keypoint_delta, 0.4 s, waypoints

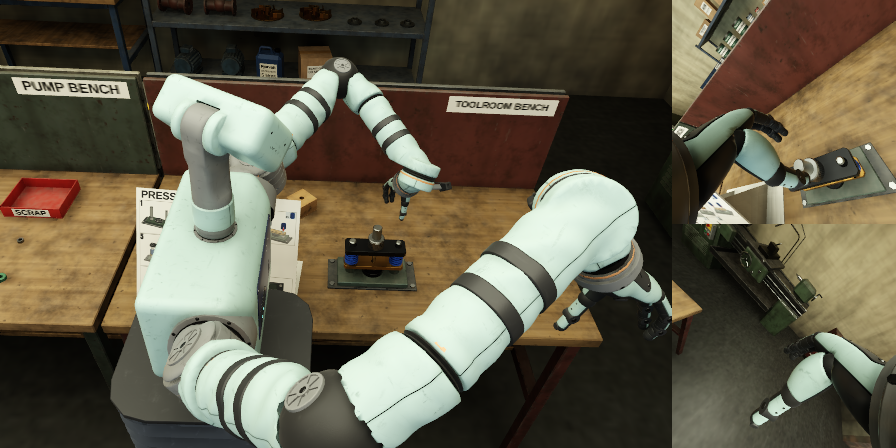R 333 468 361, 0 100 0, 100 0 0, 81, tips 13 -10 103, 18 89 104, 3 90 105. L 187 820 982, 0 100 0, 33 0 -94, 57, tips 13 -5 105, 18 -74 105, 3 -74 105. Base. Camera 1083, 3 67 74, 100 -4 0

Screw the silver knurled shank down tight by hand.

R500500500 L542477489503501506497500494t500500500i500500500m500499500 B500500500
